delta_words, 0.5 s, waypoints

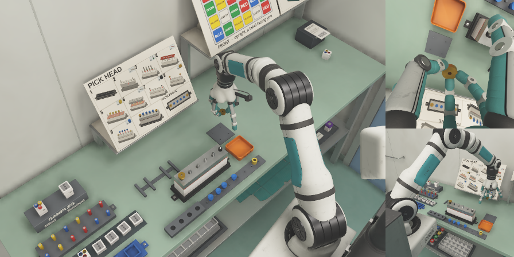R 115 1200 1062, 0 100 -1, -99 0 -14, 21, tips 0 -18 146, 89 -29 145, 10 15 146, -11 15 146, -96 -31 142. Camera 1409, 0 78 63, 100 0 0

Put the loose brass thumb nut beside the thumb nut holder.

R right 3 down 110 away 45 cw 43 close 15t500513493i500500500m494491495r508486492l500500500
